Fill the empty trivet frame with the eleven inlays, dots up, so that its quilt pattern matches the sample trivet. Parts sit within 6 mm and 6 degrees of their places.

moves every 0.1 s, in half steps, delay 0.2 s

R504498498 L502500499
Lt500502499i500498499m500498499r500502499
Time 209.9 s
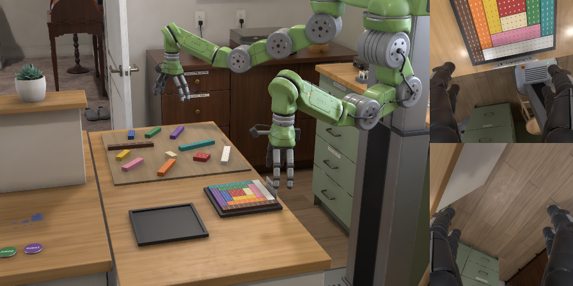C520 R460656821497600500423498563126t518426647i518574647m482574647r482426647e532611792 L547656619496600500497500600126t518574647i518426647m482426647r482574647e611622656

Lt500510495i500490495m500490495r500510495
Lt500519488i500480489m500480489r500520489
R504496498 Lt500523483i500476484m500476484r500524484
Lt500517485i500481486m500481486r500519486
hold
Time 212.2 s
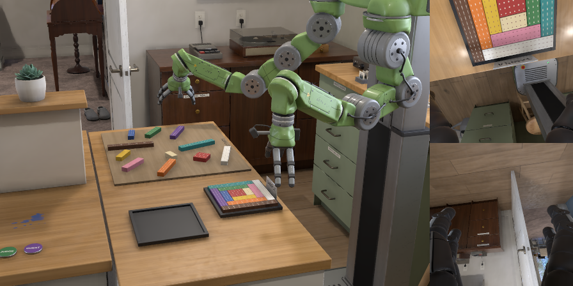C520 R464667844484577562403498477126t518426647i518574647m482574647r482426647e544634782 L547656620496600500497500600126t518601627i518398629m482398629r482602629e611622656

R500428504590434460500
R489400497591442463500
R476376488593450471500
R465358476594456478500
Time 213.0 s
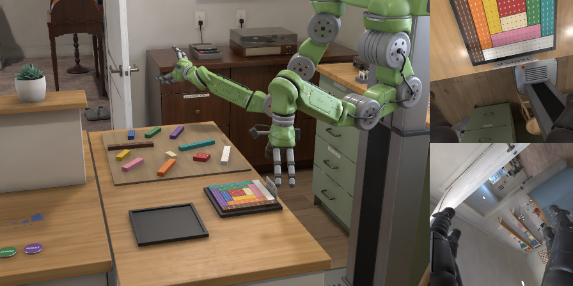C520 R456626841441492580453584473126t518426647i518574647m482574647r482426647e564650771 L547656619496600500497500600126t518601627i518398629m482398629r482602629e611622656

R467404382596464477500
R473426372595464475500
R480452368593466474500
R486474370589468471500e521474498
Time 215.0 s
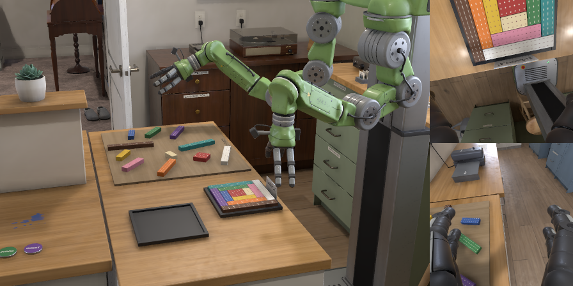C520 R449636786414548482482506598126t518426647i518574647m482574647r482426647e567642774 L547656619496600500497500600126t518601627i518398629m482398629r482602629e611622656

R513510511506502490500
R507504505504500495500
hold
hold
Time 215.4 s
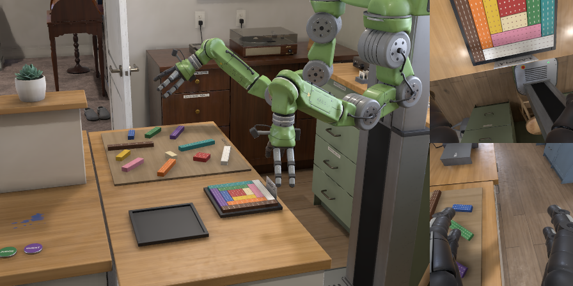C520 R452639789419557486483500599126t518426647i518574647m482574647r482426647e566641774 L547656619496600500497500600126t518601627i518398629m482398629r482602629e611622656

hold
hold
R504498500
R504496500
Re512464493
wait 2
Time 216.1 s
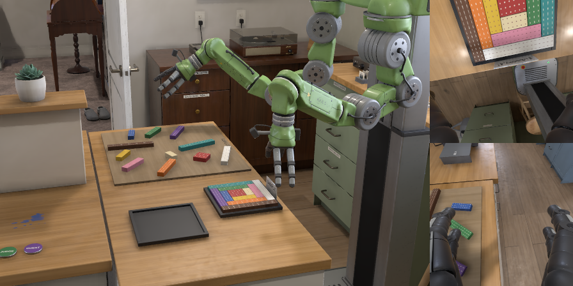C520 R452639789419557486483500599126t518426647i518574647m482574647r482426647e566641774 L547656619496600500497500600126t518601627i518398629m482398629r482602629e611622656

L493496488499498507500t500499500i500502501m500502501r500498501
Rt500501500i500499500m500499500r500501500 L483490473499496514500t500495504i500508506m500508506r500492506
R504498498 L470482452500492525500i500505503m500505503r500495503
L459476436499488532500t500491508i500509505m500509505r500491505
L447472417496486543500t500488510i500511507m500511507r500489507
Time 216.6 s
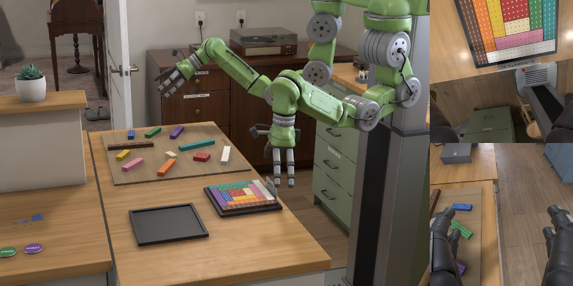C520 R452639789419557486483500599126t518426647i518574647m482574647r482427647e566641774 L545655617492600499496500600126t518599628i518401631m482401631r482599631e610623655

L442468406494484548500t500488509i500512508m500512508r500488508
L437466402491482552500t500488508i500511508m500511508r500489508
L437466402489482553500t500489507i500513508m500513508r500487508
R503498501499500498500 L437468402488482554500t500491506i500511506m500511506r500489506
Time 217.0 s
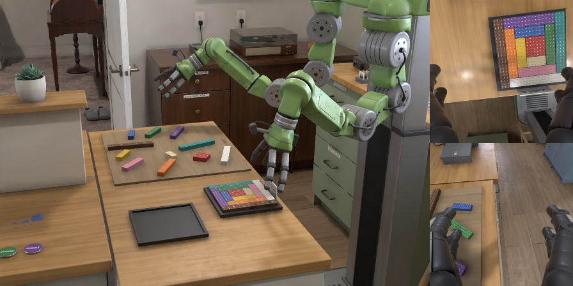C520 R453639789419557486483500599126t518427647i518573647m482573647r482427647e566641774 L534650601466594496486499599126t518587639i518412638m482412638r482588638e606629647

Re496496502 L438468404485482553500t500493503i500506503m500506503r500494503e494536471
L443472413485482549500t500499501i500504502m500504502r500496502
L451476429486486541500t500500499
L466480448489488531500t500499500
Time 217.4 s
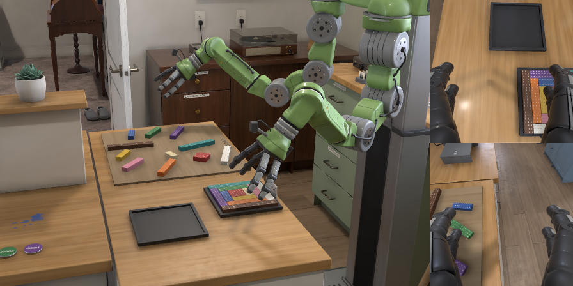C520 R453638789420558486483500599126t518427647i518573647m482573647r482427647e566640775 L520643581437576484475499597126t518575646i518425646m482425646r482575646e604634640

R503496501 L480488466492492523500t500496501i500508503m500508503r500491503
L491492482t500491503i500516504m500516504r500484504
Lt500500501i500499499m500499499r500501499
Lt500503500
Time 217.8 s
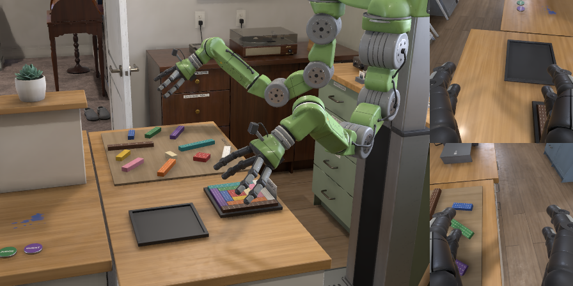C520 R453639789420558486483500599126t518427647i518573647m482573647r482427647e566640775 L511639569424559474467499594126t518573646i518428647m482428647r482572647e603638637

Lt500504498
hold
hold
hold
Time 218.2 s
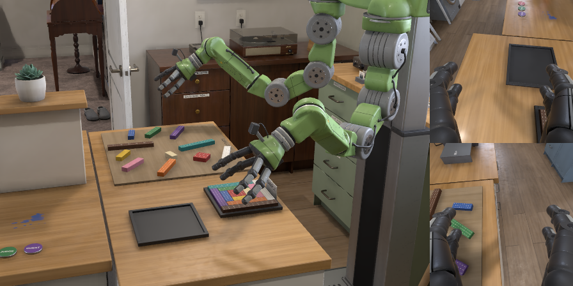C520 R453638789420558486483500599126t518427647i518573647m482573647r482427647e566640775 L511638568423558473467500594126t518573647i518428647m482428647r482571647e603638637

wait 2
R503504501 L503504501
R503516501e502518499 L503516501e501518502
R503530501e500532500 L503528501e501532502
R502534499e500538500 L503534501e500538500
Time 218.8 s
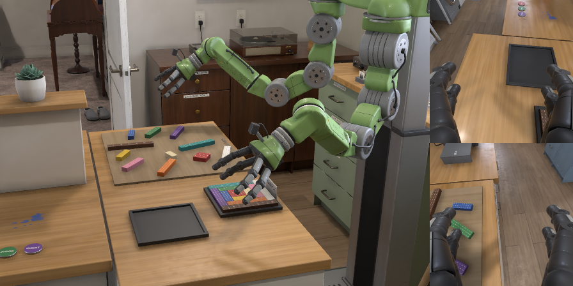C520 R453639789420558486483500599126t518427647i518573647m482573647r482427647e566640774 L511639568423557473467500594126t518573646i518427646m482427646r482572646e603638637

R502522499e497526499 L501522502e497526499
hold
R503498501 L503498501
hold
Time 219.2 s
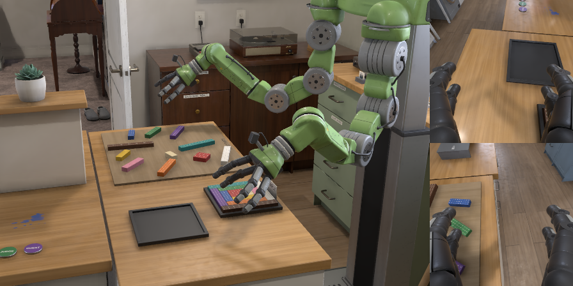C520 R453645789420558486483500599126t518427647i518573647m482573647r482427647e566647774 L511645568423558473467500594126t518573646i518427646m482427646r482572646e604644637

hold
hold
B501502500
B504508500
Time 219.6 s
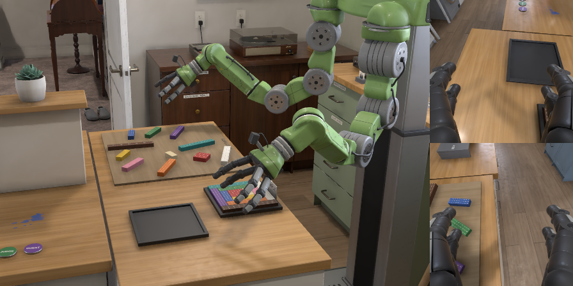C520 R453645789420558486483500599126t518427647i518573647m482573647r482427647e566647774 L511645568423557473467500594126t518573646i518427646m482427646r482572646e603645637

B509518500
B514529500
L501506488 B519540500
B524548499
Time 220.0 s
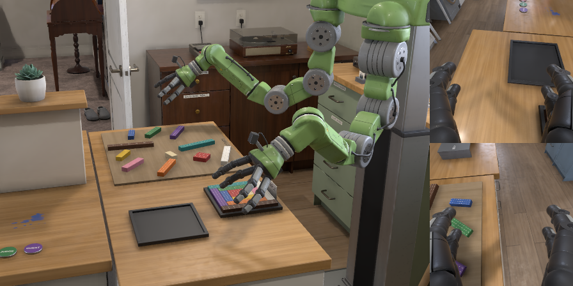C520 R452645787420558486483501599126t518427647i518573647m482573647r482427647e565647771 L510644566423557472467500594126t518573646i518427646m482427646r482572646e603645634

B527555499
B529559500
B530562500
B531563499
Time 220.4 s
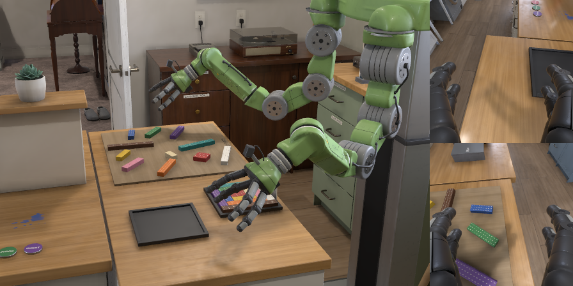C520 R448645765420558486483500599126t518427647i518573647m482573647r482427647e561647751 L506645545423558473467500594126t518573646i518427646m482427646r482572646e598644614

B531563499
B530560500
B527555500
B524549500
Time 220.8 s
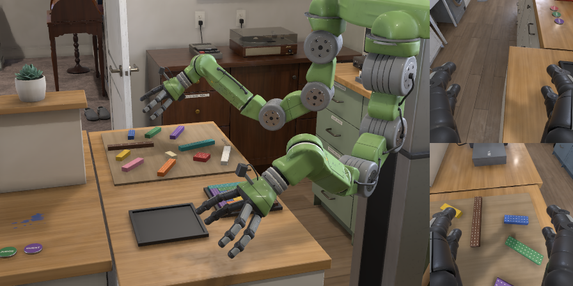C520 R443645738420558486483501599126t518427647i518573647m482573647r482427647e556647723 L500645517423557473467500594126t518573646i518427646m482427646r482572646e593645586

B520541499
B516532500
B511522500
B506511500
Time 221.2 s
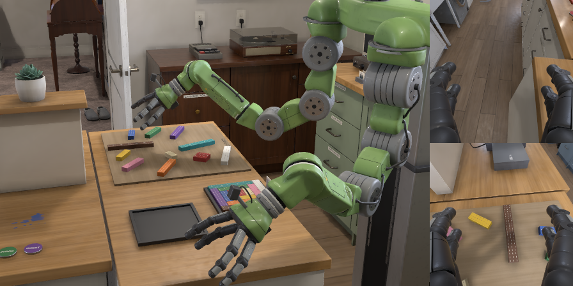C520 R438645714420558486483500599126t518427647i518573647m482573647r482427647e551647701 L495645494423558473467499594126t518573646i518427646m482427646r482572646e588645564

hold
hold
hold
hold
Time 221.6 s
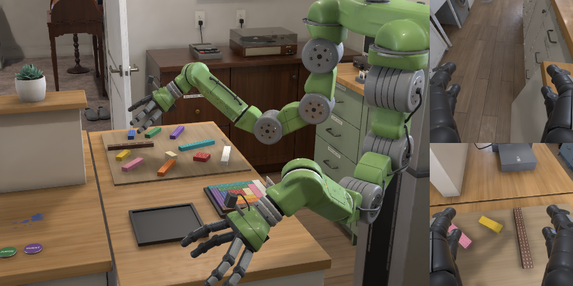C520 R436645708420558486483500599126t518427647i518573647m482573647r482427647e550647694 L493645488423558473467500594126t518573646i518427646m482427646r482572646e586645557

hold
hold
hold
hold
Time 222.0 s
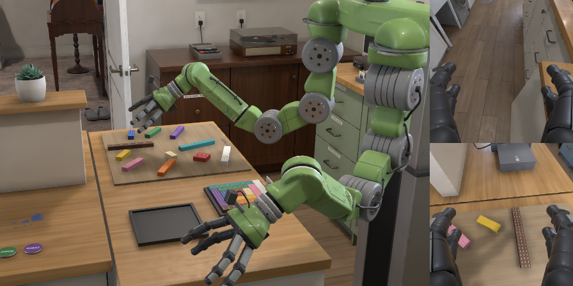C520 R436645709420558486483500599126t518427647i518573647m482573647r482427647e550647694 L493645489423558473467500594126t518573646i518427646m482427646r482572646e586645557

hold
hold
R509498513500504500500 L501500520500506500500
R516498530500506500500 L499502541500514500500t500495500i500503500m500503500r500497500
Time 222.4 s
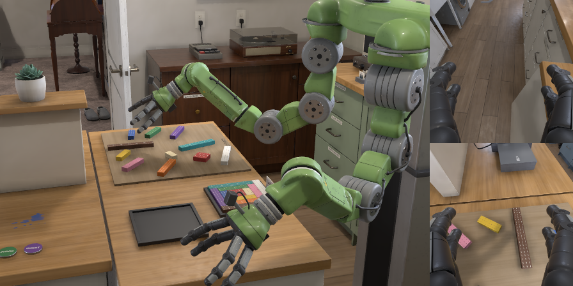C520 R436645709420558486483500599126t518427647i518573647m482573647r482427647e550647694 L493645488423558473467500594126t518573646i518427646m482427646r482572646e586645557

R528496553500512500500 L496504574500526500500t500495502i500505502m500505502r500495502
R538496573500516500500 L495502602500536500500t500487503i500518504m500518504r500482504
R547496593500520500500 L493504624500544500500t500496500i500504500m500504500r500496500
R549494603501522502500 L491504633502546499500t500494498i500505498m500505498r500495498
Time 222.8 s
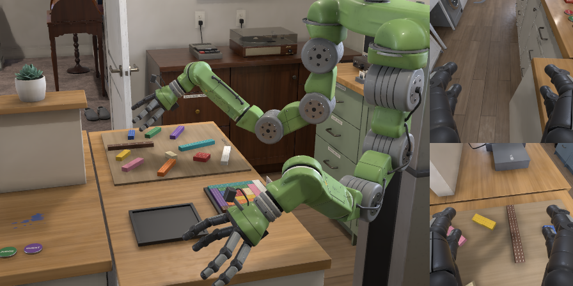C520 R439645715419558490488500599126t518427647i518573647m482573647r482427647e551647696 L493645496421558480476500597123t518569647i518430647m482430647r482570647e588646560

R548494595501522502500 L492508640502548499500t500496498i500504497m500504497r500496497
R540494581500518500500 L492508640501548497500t500493500i500508499m500508499r500492499
R531498558500514500500 L492508640499550498500t500492500i500511500m500511500r500489500
R520498539502510499500 L492506640502550499500t500492500i500512500m500512500r500488500
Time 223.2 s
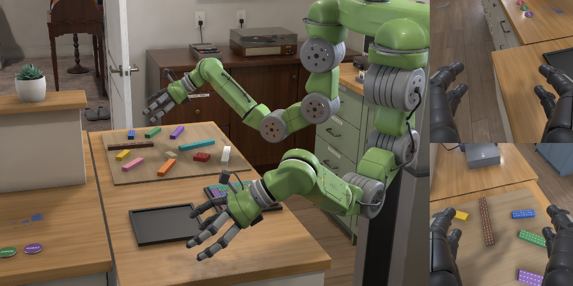C520 R448644735418557502502500600126t518427647i518573647m482573647r482427647e556648699 L491647524419558505506500600104t518560647i518440647m482440647r482560647e591647567

R511498517 L492506640502548499500t500493500i500511500m500511500r500489500e495504521
L494506639502546499500t500494500i500511500m500511500r500489500e492504520
L495508641502546499500t500494500i500510500m500510500r500490500e488502520
L495506641502548499500t500493500i500505500m500505500r500495500e484498517
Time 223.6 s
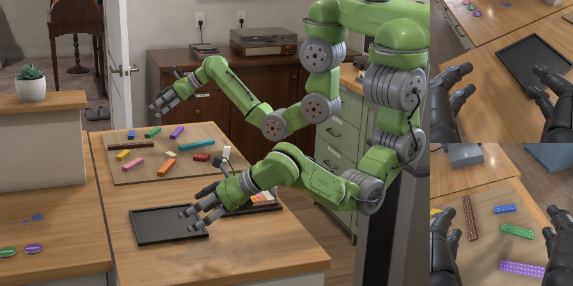C520 R453643744418557508509500600126t518427647i518573647m482573647r482427647e557648701 L489648553425559530538501593081t518550647i518453647m482453647r482547647e592648572

R503498501 L497506641500548500500t500492500i500504500m500504500r500496500e478496518
L497506641500546500500t500499500i500503500m500503500r500497500e474494518
L499506640501546497500t500493499i500517497m500517497r500484497e470494516
L499506640502546499500t500498500i500501500m500501500r500499500e464492517
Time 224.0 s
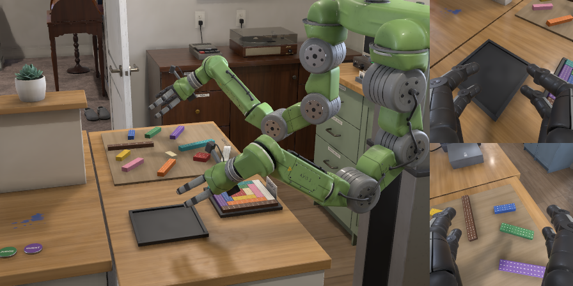C520 R453643744419558508509500600126t518427647i518573647m482573647r482427647e557648701 L488650582439559552565501576064t518542647i518461647m482461647r482538647e589648576

L499506640500546500500t500494499i500504499m500504499r500496499e459490521
L502506641500544500500t500499500i500492501m500492501r500507501e455488526
L503506643500544500500e451486531
L505506642500546500500e444482536
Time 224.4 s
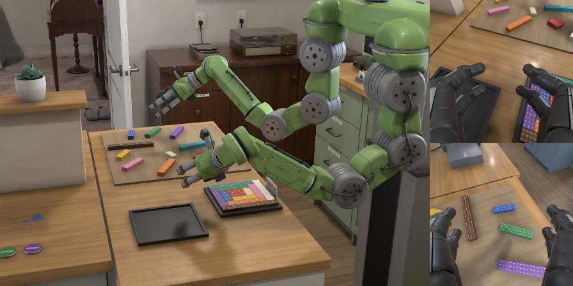C520 R453643744419558508509500600126t518427647i518573647m482573647r482427647e557648701 L488652611458560568585500552053t518537646i518468646m482468646r482532646e583646580

L506504641500546500500i500498500m500498500e440478541
Re498498501 L507504643500546500500e435476548
L509504642500544500500r500501500
L509504642500546500500
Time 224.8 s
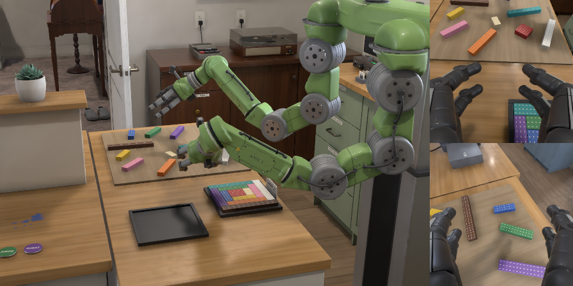C520 R453643744419558508509500600126t518427647i518573647m482573647r482427647e557648701 L489653640482561577597500523057t518537646i518463646m482463646r482536646e572643587

L509506642500546500500
L511506641500546500500
L511512632501542502500
L510516614501536502500
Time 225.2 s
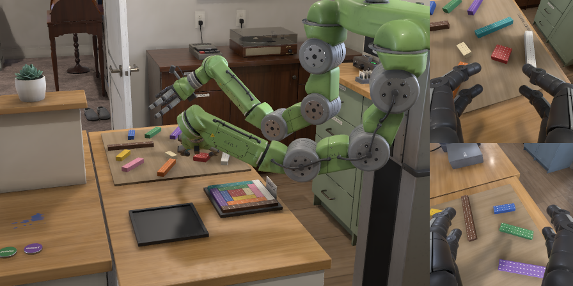C520 R453643744419558508510500600126t518427647i518573647m482573647r482427647e557648701 L490655669508561579600499491057t518537646i518463646m482463646r482537646e558635600

L510522579499524503500
L508522545499514503500
L505516518
hold
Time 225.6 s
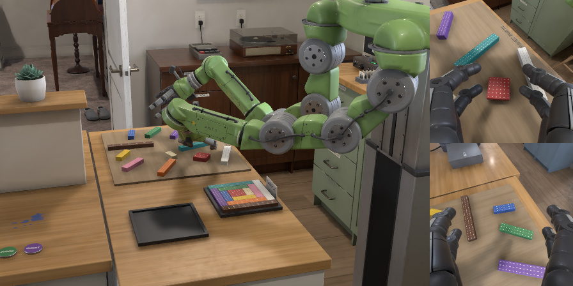C520 R452644744419558508510500600126t518427647i518573647m482573647r482427647e557648701 L493658693528561574594499465057t518537646i518463646m482463646r482537646e546622614

hold
L504498498500500500500
hold
hold
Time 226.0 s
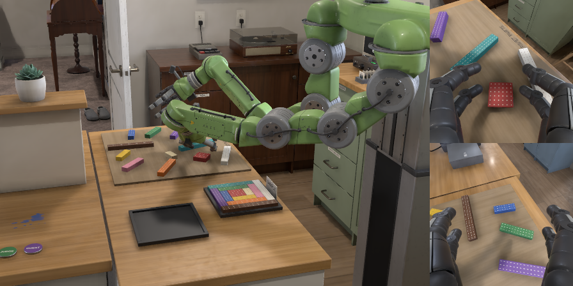C520 R453643744419558508509500600126t518427647i518573647m482573647r482427647e557648701 L493661695529562573593500463057t518537646i518463646m482463646r482537646e545620616

hold
hold
R503498496
R503498496 L504496495
hold
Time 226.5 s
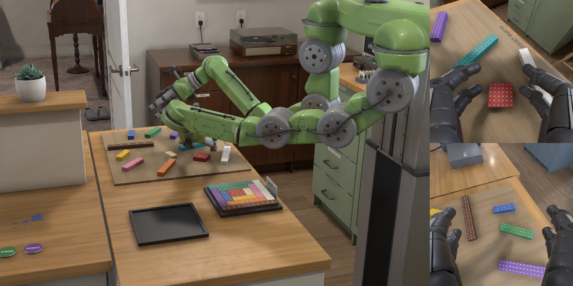C520 R453643744419558508509500600126t518427647i518573647m482573647r482427647e557648701 L493661695529562573593500463057t518537646i518463646m482463646r482537646e545620616

R504496498 L503498496
hold
hold
Re504492498 L504508498e496488502
L503520496e498488501
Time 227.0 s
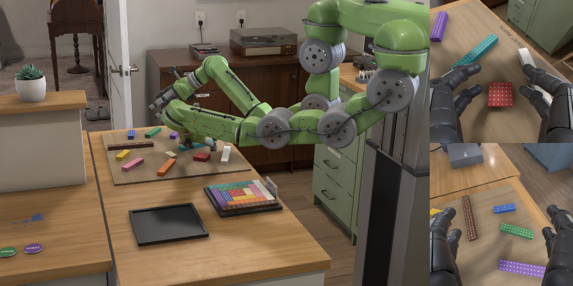C520 R453643744419558508509500600126t518427647i518573647m482573647r482427647e557648701 L493661695529562573593500463057t518537646i518463646m482463646r482537646e545620616

L503526496e496494502
Re498500501 L501528497e495504503
L502522499
L504518498
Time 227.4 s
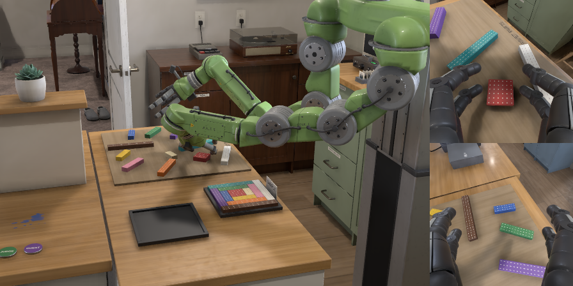C520 R453643744419558508509500600126t518427647i518573647m482573647r482427647e558647700 L493664694530562573593500463057t518537646i518463646m482463646r482537646e544619616

L504508498
hold
hold
Lt500497500i500503500m500503500r500497500
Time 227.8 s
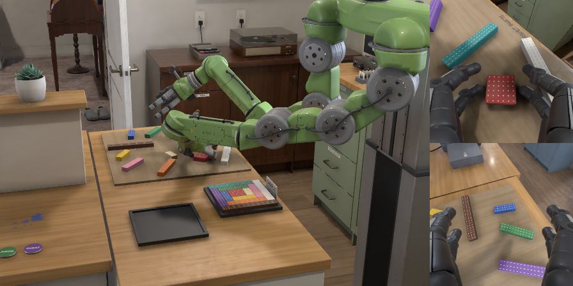C520 R453643744419558508509500600126t518427647i518573647m482573647r482427647e558646700 L493668694530562573593500463057t518537646i518463646m482463646r482537646e544620616

Lt500495500i500505500m500505500r500495500
hold
Lt500495500i500505500m500505500r500495500
Lt500496500i500505500m500505500r500495500
Lt500495499i500507499m500507499r500493499
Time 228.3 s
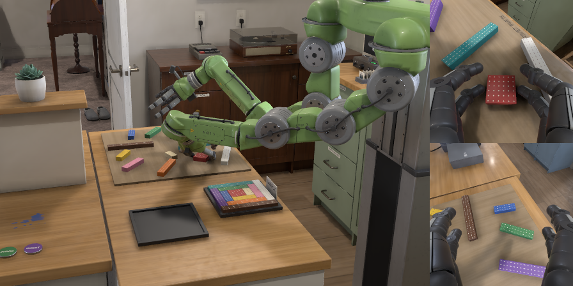C520 R453643744419558508509500600126t518427647i518573647m482573647r482427647e558646700 L493668695529562573593500463050t518533646i518467646m482467646r482533647e544620616

Lt500499500i500502500m500502500r500498500
Lt500496500i500506499m500507499r500493499
Lt500491498i500513497m500516496r500484496
L504494498t500501500i500499500m500501500r500499500
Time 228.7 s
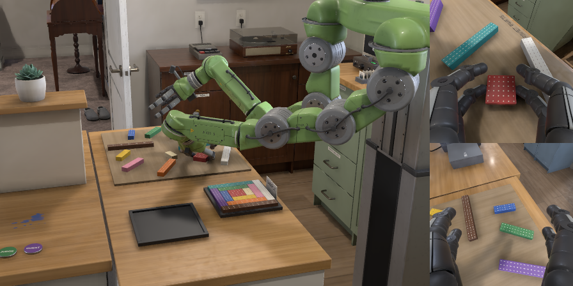C520 R453643744419558508509500600126t518427647i518573647m482573647r482427647e558646700 L493668695529562573593500463039t518528646i518473646m482470646r482529646e544620616

L504490498t500504501
L504484498i500492502
L504482498m500502500
L504486498r500498500
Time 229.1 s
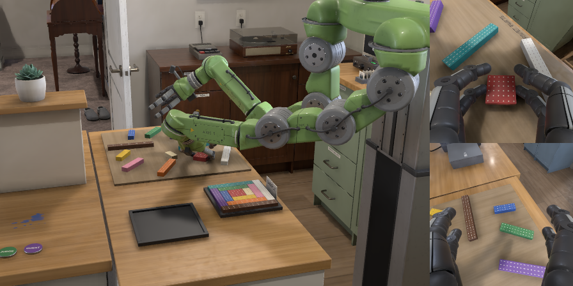C520 R453643744419558508509500600126t518427647i518573647m482573647r482427647e558646700 L493668695529562573593500463035t518527646i518476646m482470647r482529647e544620616

hold
Lm500503500
hold
L504494498r500497499
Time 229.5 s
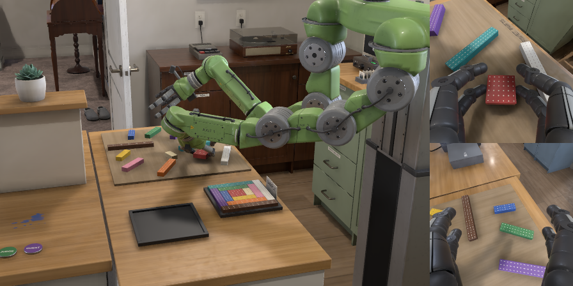C520 R453643744419558508509500600126t518427647i518573647m482573647r482427647e558646700 L493665695529562573593500463040t518528647i518472647m482471647r482530647e544620616

L503478496m500503499
L502460487
L495454453501494502500r500497499
L488458413501486502500
L484474380500480500500m500504499r500496500
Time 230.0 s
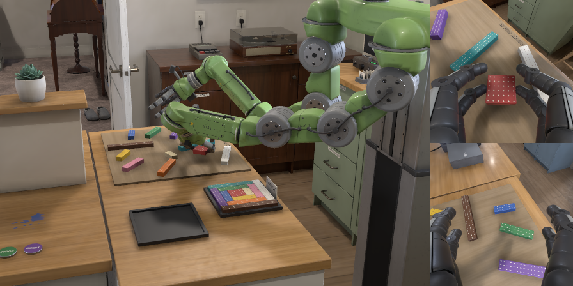C520 R453643744419558508509500600126t518427647i518573647m482573647r482427647e558646700 L492660693529562573593500463040t518528647i518472647m482471647r482530647e545619615

L479486362499478498500
Re498498501 L478496356501478497500e521534428
L477498356502478499500
L477500358500478500500r500495499
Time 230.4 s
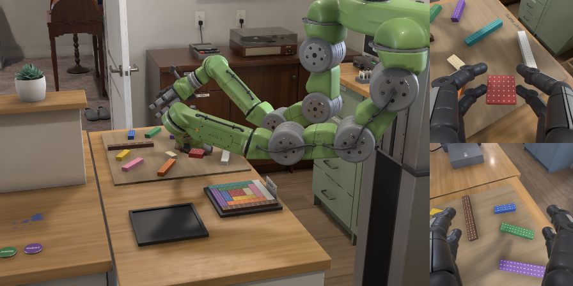C520 R453643744419558508509500600126t518427647i518573647m482573647r482427647e558646700 L488656669517562577597501477040t518528647i518472647m482471647r482530647e551626603

L477500358499478498500
L478500356499478498500
L478500356500478500500m500504499
L477500356500478500500
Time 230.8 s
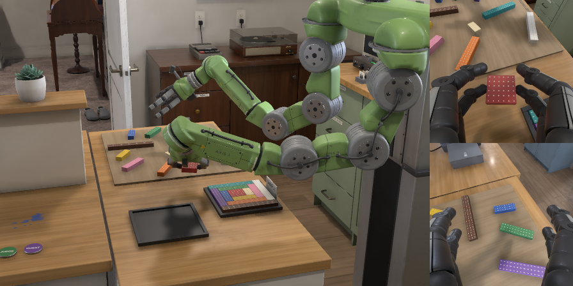C520 R453643744419558508509500600126t518427647i518573647m482573647r482427647e558646701 L483656640505562579600500493040t518528647i518472647m482471647r482529647e555631589

L477500356500478500500
L477500356500478500500r500494498
L477504358500478500500m500505499
L481512370499478498500
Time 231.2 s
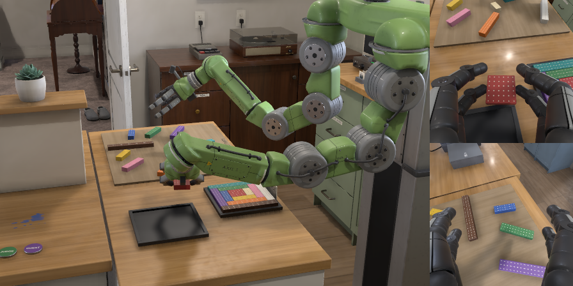C520 R453643744419558508509500600126t518427647i518573647m482573647r482427647e558646701 L477656611493561579600500509040t518528647i518472647m482471646r482529647e557631577

L484520388497480499500
L490528424498486501500r500495499
L496530459
L501520484
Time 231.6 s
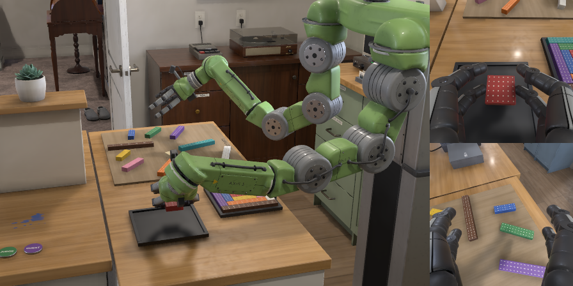C520 R453643744419558508509500600126t518427647i518573647m482573647r482427647e558646701 L473659586482562577597500523040t518528647i518472647m482471646r482528646e557629566

Lm500506499
hold
L503500501
Lm500507500
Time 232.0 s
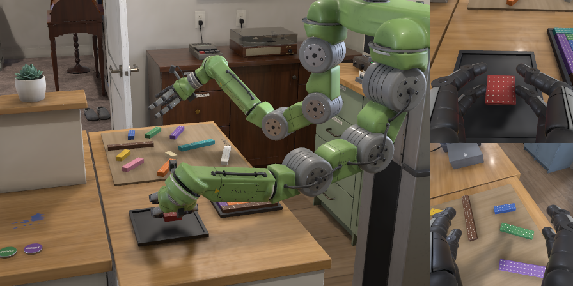C520 R453643744419558508509500600126t518427647i518573647m482573647r482427647e558646701 L472662583481562576597500525040t518528647i518472647m482471646r482528646e556630564

Lr500495500
Lm500507499
hold
Le500510500
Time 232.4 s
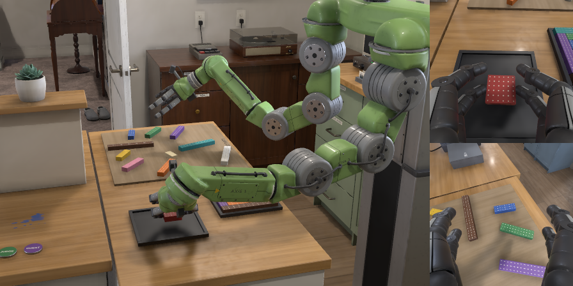C520 R453643744419558508509500600126t518427647i518573647m482573647r482427647e558646701 L472663583481562576597500525040t518528647i518472647m482471647r482529647e556630564

L504506500505498502500r500493499
L504512500511496503500
L504518500r500493498
L504514498504500503500m500506498r500493498
